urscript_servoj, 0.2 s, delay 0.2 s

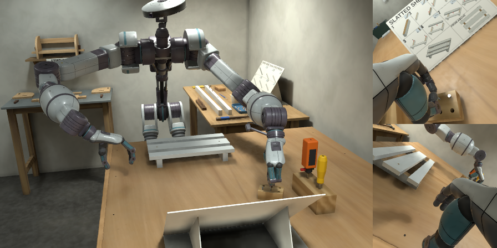R joints 106 55 -98 81 138 -59 -85, 739 -271 880, 0 20 -98, 0 98 20, 80, tips 22 7 153, 30 108 155, 6 108 155. L joints 88 23 -41 45 48 -58 -4, 1030 289 860, 0 0 -100, -98 20 0, 0, tips 25 -47 133, 28 -67 135, 9 -56 79. Torso joints 453. Base. Camera 2153 -198 1496, -94 15 -31, 16 99 -3
servoj([1.8579, 0.9640, -1.7106, 1.4123, 2.4071, -1.0367, -1.4819]) # right
rq_move(83) # right
set_thumb([0.022, 0.007, 0.153]) # right
set_index([0.030, 0.108, 0.155]) # right
set_middle([0.006, 0.108, 0.155]) # right
servoj([1.5383, 0.3957, -0.7093, 0.7796, 0.8377, -1.0111, -0.0624]) # left
rq_move(255) # left
set_thumb([0.025, -0.047, 0.133]) # left
set_index([0.028, -0.067, 0.135]) # left
set_middle([0.009, -0.056, 0.079]) # left
set_torso([0.453])
set_base([0.000, 0.000, 0.0000])

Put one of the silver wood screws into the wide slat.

rq_move(82) # right
set_index([0.030, 0.108, 0.154]) # right
servoj([1.5400, 0.3972, -0.7087, 0.7833, 0.8375, -1.0160, -0.0607]) # left
set_thumb([0.025, -0.050, 0.132]) # left
set_index([0.029, -0.063, 0.133]) # left
